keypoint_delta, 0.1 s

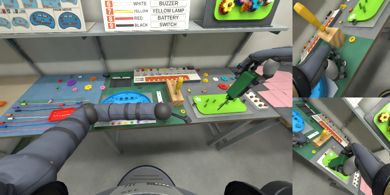R 361 233 291, 0 100 -1, -23 1 97, 35, tips 15 21 124, 20 71 125, 3 71 125, -12 71 121, -28 67 109. L 122 524 315, 1 100 3, -41 3 -91, 17, tips 17 -25 107, 17 -69 108, 6 -44 74, -10 -40 66, -22 -39 60. Base. Head 0 49. Camera 534, 0 75 66, 100 0 0

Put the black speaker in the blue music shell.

R499499500498500515505500485t501543483i500476492m501487495r500493498l500500500 L499501500498500496503500504t500500500i500500501m500500501r500500500l501499500 B500500500 E500499
